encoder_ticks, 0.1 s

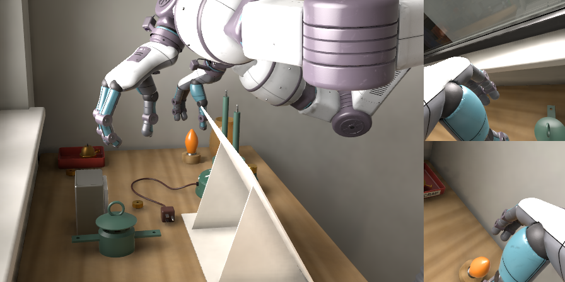R joints 22 36 5 116 5 -104 59, 585 -515 131, 0 0 -100, 50 -86 0, 90, tips 21 3 153, 34 114 154, 9 113 155. L joints 101 30 -88 101 50 -102 107, 749 74 272, 0 0 -100, -76 -65 0, 61, tips 21 -17 153, 33 -99 155, 9 -99 154. Torso joints 525. Base. Camera 724 1145 598, -11 -95 -30, -99 11 3
2304,2457,2101,3371,2103,864,2720,90,21,3,153,34,114,154,9,113,155,3197,2391,1042,3197,2621,884,3267,61,21,-17,153,33,-99,155,9,-99,154,525,0,0,2048

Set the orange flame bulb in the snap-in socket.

2301,2456,2101,3370,2103,870,2719,73,21,13,153,34,105,154,9,103,155,3197,2391,1042,3197,2621,884,3267,62,21,-17,153,33,-99,154,9,-99,154,525,0,0,2048
